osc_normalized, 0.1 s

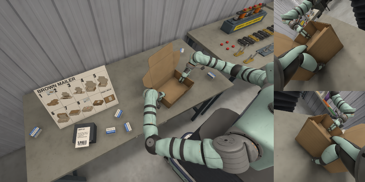R 489 -163 32, 0 3 -100, -2 100 3, 24, tips 13 21 105, 18 58 105, 3 58 105. L 489 87 18, 1 -7 -100, -1 100 -7, 3, tips 13 -33 102, 15 -48 103, 4 -49 103. Base. Camera 206 541 896, 43 -36 -83, -66 -75 -2

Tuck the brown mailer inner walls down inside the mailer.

[0.000, 0.000, 0.000, 0.000, 0.000, 0.000, 0.40, 0.000, 0.000, 0.000, 0.000, 0.000, 0.000, 0.000, 0.000, 0.000, 0.000, 0.000, 0.000, 0.000, 0.000, 0.000, 1.00, 0.000, 0.000, 0.000, 0.000, 0.000, 0.000, 0.000, 0.000, 0.000, 0.000, 0.000, 0.000]
